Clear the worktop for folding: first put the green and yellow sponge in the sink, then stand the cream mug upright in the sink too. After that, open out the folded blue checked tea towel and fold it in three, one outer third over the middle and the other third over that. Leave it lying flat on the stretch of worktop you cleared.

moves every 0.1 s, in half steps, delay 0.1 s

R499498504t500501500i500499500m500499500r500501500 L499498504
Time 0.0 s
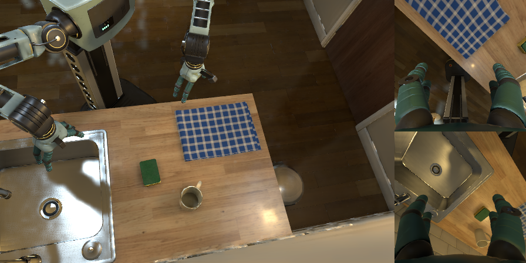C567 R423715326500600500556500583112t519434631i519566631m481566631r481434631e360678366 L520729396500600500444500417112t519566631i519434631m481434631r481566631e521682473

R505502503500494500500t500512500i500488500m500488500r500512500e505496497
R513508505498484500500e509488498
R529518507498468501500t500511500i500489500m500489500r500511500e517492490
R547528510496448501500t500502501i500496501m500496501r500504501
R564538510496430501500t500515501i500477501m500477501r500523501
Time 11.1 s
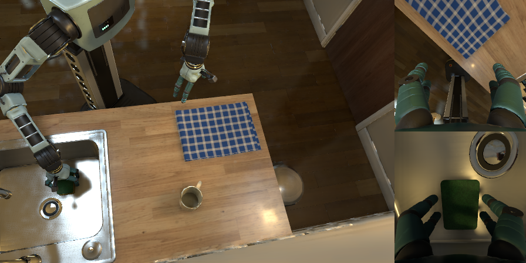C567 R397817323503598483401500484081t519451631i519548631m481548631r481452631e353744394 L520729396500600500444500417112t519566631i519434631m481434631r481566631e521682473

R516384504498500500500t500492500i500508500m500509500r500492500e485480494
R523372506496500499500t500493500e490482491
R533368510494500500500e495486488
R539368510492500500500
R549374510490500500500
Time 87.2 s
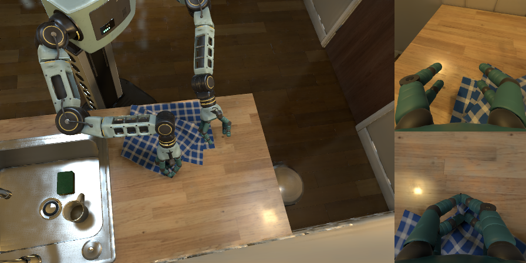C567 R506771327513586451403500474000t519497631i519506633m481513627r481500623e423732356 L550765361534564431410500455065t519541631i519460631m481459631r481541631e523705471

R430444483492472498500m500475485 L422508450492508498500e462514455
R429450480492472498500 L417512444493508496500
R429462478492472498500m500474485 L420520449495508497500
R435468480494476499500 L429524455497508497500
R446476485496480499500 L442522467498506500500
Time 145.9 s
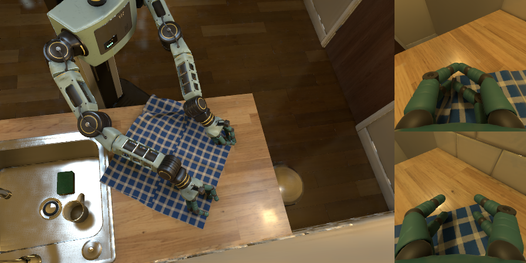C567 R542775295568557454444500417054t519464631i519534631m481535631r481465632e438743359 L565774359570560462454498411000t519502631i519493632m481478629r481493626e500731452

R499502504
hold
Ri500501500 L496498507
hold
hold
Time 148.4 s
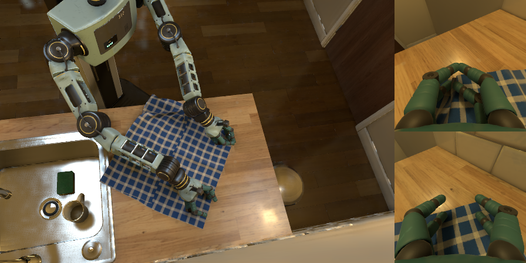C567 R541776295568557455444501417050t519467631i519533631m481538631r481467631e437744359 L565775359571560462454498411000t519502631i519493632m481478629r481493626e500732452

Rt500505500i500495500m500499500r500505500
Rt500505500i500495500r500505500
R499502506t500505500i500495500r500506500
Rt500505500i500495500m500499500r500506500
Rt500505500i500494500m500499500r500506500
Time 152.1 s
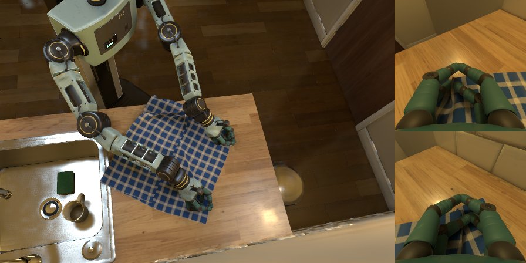C567 R541776296568557455444502417000t519497631i519506633m481520629r481513622e437744359 L565775359571560462454498411000t519502631i519493632m481478629r481493626e500732452

R478500472
R475500467
R476500465
R479500468
R485500478
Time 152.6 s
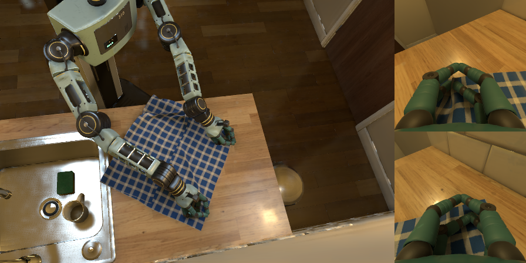C567 R538776289568557455444502417000t519497631i519506633m481520629r481513622e437743358 L565775359571560462454498411000t519502631i519493632m481478629r481493626e500732452

hold
R497500505
R501500519
R505500530
R508500535
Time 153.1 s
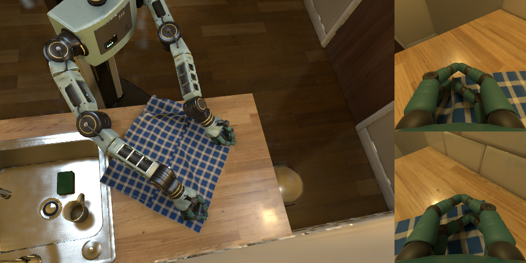C567 R537776288568557455444502417000t519497631i519506633m481520629r481513622e437742358 L565775359571560462454498411000t519502631i519493632m481478629r481493626e500732452

R509498537
R508500533
R504500526
hold
hold
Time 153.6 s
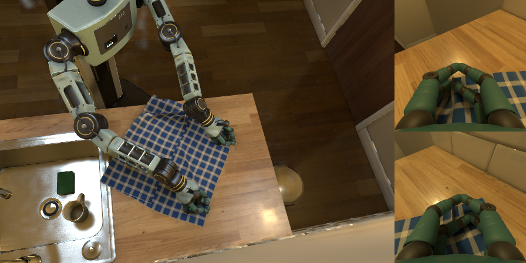C567 R539776294568557455444501417000t519497631i519506633m481520629r481513622e434744357 L565775359571560462454498411000t519502631i519493632m481478629r481493626e500732452

hold
R499498504
R499490504
R499480504502500500500t500530478i500455460m500468483r500520481
R501474511504500507500t500518487i500467475m500477490r500507493
R504476516505500514500t500491498i500499494m500496499r500479507
R506482516505500514500t500473500i500524498m500511502r500462509
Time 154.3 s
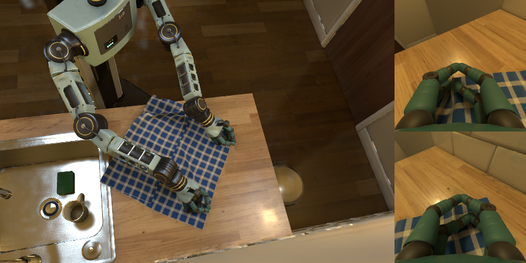C567 R539775294568559455444502417000t519497631i519506633m481520629r481513622e435743357 L565775359571560462454498411000t519502631i519493632m481478629r481493626e500732452

R503490511i500528500m500514503r500458509
Rt500479501i500525501r500469504
Rm500507501
hold
hold
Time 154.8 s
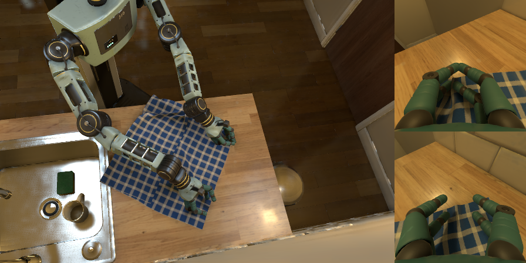C567 R540773296564564457444500417047t519468631i519531632m481532631r481470631e438740358 L565775359571560462454498411000t519502631i519493632m481478629r481493626e500732452

R499498506
hold
R499502504499500498500
R501506504
R503510503497500495500
R503512505497500495500
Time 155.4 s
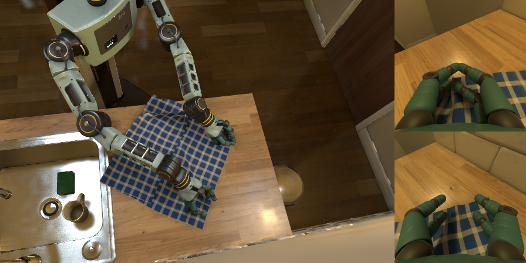C567 R540774296565563456444501417050t519467631i519533631m481533631r481467631e438741358 L565775359571560462454498411000t519502631i519493632m481478629r481493626e500732452

R503512505497500495500
hold
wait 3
R497498503
R497500503
R497502503
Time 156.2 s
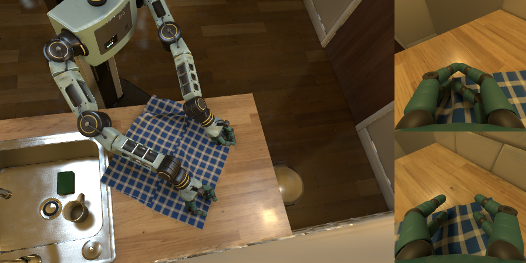C567 R541776296566561456444501417050t519467631i519533631m481533631r481467631e437742359 L565775359571560462454498411000t519502631i519493632m481478629r481493626e500732452

hold
R499502504
R499502504
R499504504
hold
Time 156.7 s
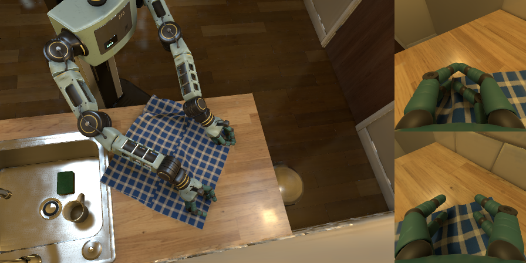C567 R541776296566561456444501417050t519467631i519533631m481533631r481467631e438742359 L565775359571560462454498411000t519502631i519493632m481478629r481493626e500732452

R497502503
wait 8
Rm500499500
hold
hold
hold
R497502503498502500500r500499501
R497502503498502501500
hold
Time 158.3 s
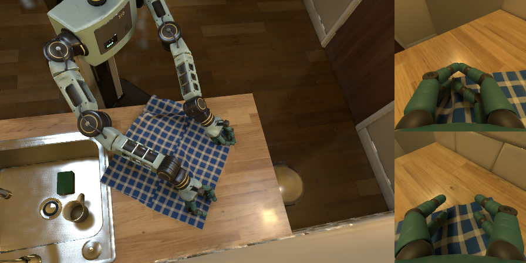C567 R541776296566560455444500417050t519467631i519533631m481533631r481467631e438742359 L565775359571560462454498411000t519502631i519493632m481478629r481493626e500732452

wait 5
R499502504500500500500
Rr500500499
hold
R498500501500500500500
Rm500501500
R497502503
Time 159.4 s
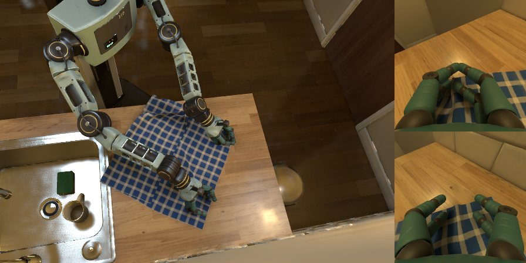C567 R541776296566560455443500418050t519467631i519533631m481532631r481467631e438743359 L565775359571560462454498411000t519502631i519493632m481478629r481493626e500732452

hold
Rr500500501
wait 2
Rt500505500i500495500m500496500r500505500
R499502504m500495500
R500502506t500505500i500495500r500505500
Rt500505500i500495500m500495500r500505500
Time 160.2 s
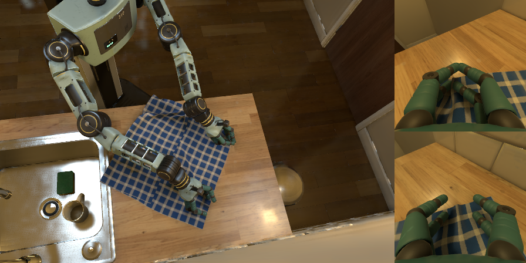C567 R541776296566560455443500418043t519471631i519530631m481531631r481469631e437743359 L565775359571560462454498411000t519502631i519493632m481478629r481493626e500732452

R500502508t500505500i500495500m500495500r500505500
R500502508t500505500i500494500m500495500r500505500
Rt500505500i500494500m500495500r500505500
R500502508t500505500i500494500m500495500r500505500
Rt500505500i500494500m500495500r500506500
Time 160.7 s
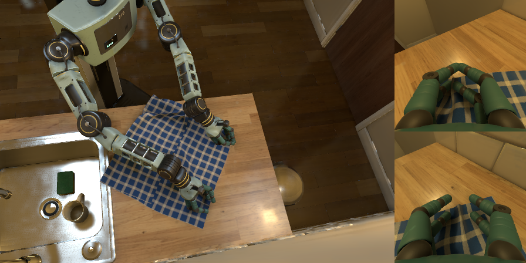C567 R541776297566560455443500418028t519479631i519522631m481527631r481474631e437743359 L565775359571560462454498411000t519502631i519493632m481478629r481493626e500732452

R500502508t500505500i500494500m500501500r500506500
R498502508t500505500i500494500m500501500r500506500
R498502508t500505500i500494500m500502500r500506500
R498502508t500505500i500494500r500506500
R498502508t500505500i500494500r500507499
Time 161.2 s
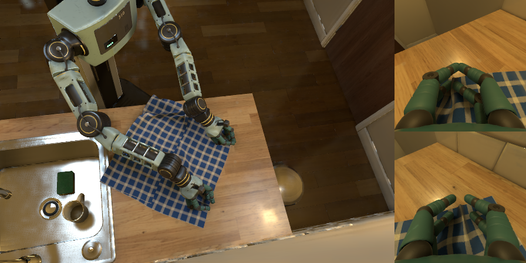C567 R542776298566560455443501418012t519486631i519514631m481526631r481480632e437743358 L565775359571560462454498411000t519502631i519493632m481478629r481493626e500732452

R498502508t500505500i500494500r500507499
R498502508t500505500i500494500r500507499
Rt500505500i500494500r500506500
R500502508t500505500i500494500r500505500
Rt500506500i500494500r500505500
